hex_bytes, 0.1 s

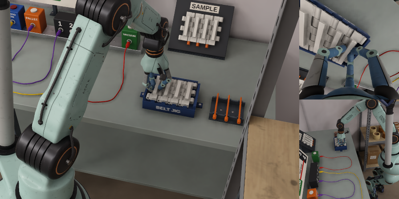R 61 984 1070, 7 100 0, -97 7 23, 10, tips 0 -17 146, 7 8 143, -7 9 143. Base. Camera 1054, 3 70 71, 100 -4 0

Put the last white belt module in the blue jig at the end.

7FF7E6791800800800E3C800800800800800800800800800800800800
